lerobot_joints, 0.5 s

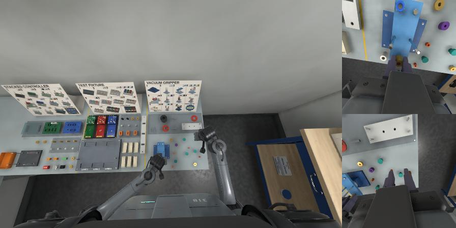R joints -21 0 -1 112 -27 -90 29, 298 -201 155, 0 0 -100, 0 -100 0, 28. L joints -21 20 -51 106 19 -77 35, 159 74 92, 0 0 -100, 0 -100 0, 20. Torso joints 726. Base. Camera 212 -2 981, 31 -1 -95, -3 -100 0
{"right_j1.pos": -21.4, "right_j2.pos": 0.2, "right_j3.pos": -1.4, "right_j4.pos": 111.9, "right_j5.pos": -27.4, "right_j6.pos": -90.4, "right_j7.pos": 28.6, "right_grip.pos": 30, "left_j1.pos": -20.6, "left_j2.pos": 20.4, "left_j3.pos": -51.5, "left_j4.pos": 106.3, "left_j5.pos": 19.2, "left_j6.pos": -77.2, "left_j7.pos": 35.5, "left_grip.pos": 22, "t1.pos": 726.5, "forward.pos": 0.0, "left.pos": 0.0, "turn_left.pos": 0.0}

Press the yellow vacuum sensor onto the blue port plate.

{"right_j1.pos": -21.4, "right_j2.pos": 0.2, "right_j3.pos": -1.4, "right_j4.pos": 111.9, "right_j5.pos": -27.4, "right_j6.pos": -90.4, "right_j7.pos": 28.6, "right_grip.pos": 30, "left_j1.pos": -20.7, "left_j2.pos": 20.0, "left_j3.pos": -51.1, "left_j4.pos": 105.6, "left_j5.pos": 18.9, "left_j6.pos": -76.6, "left_j7.pos": 35.4, "left_grip.pos": 10, "t1.pos": 726.5, "forward.pos": 0.1, "left.pos": -0.1, "turn_left.pos": 0.0}
